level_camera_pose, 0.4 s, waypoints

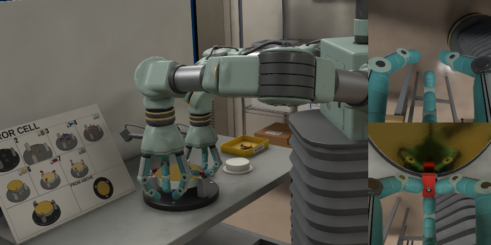R 21 558 1424, 0 100 0, 94 0 35, 17, tips 0 -18 133, 14 8 133, -13 7 132. L -64 437 1029, 0 100 0, -2 0 100, 29, tips 0 23 146, 20 -11 147, -19 -11 147. Base. Camera 647, -2 27 96, 100 6 0
R505640606500600500594500535017t500500500i500500500m500500500 L484609507500600500498500600029t500500500i500500500m500500500 B500500500

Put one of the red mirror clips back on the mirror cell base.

R505641606500600500594500535002t500504498i497496497m501499499 L484609507500600500498500600030
